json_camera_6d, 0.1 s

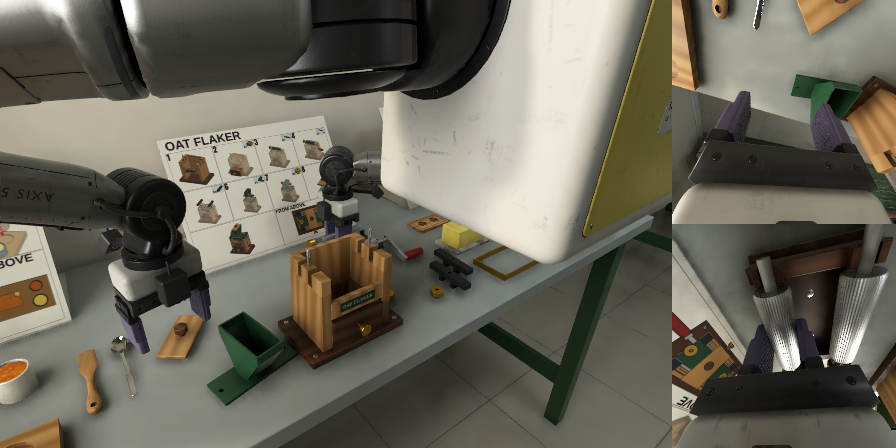R 5 28 966, 1 89 45, 56 37 -74, 30. L -220 131 546, 1 89 45, 69 -33 64, 75. Base. Camera 1349, -1 -89 -45
{"right": {"position": [0.005, 0.028, 0.966], "rotation": [0.828, -0.259, 0.498, 0.561, 0.371, -0.740], "gripper": 0.030}, "left": {"position": [-0.220, 0.131, 0.546], "rotation": [-0.719, -0.310, 0.622, 0.695, -0.330, 0.639], "gripper": 0.075}, "base": [0.000, 0.000, 0.000]}

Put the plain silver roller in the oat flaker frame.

{"right": {"position": [0.003, 0.007, 0.956], "rotation": [0.827, -0.258, 0.499, 0.562, 0.371, -0.740], "gripper": 0.000}, "left": {"position": [-0.220, 0.130, 0.546], "rotation": [-0.719, -0.310, 0.622, 0.695, -0.330, 0.639], "gripper": 0.075}, "base": [0.000, 0.000, 0.000]}
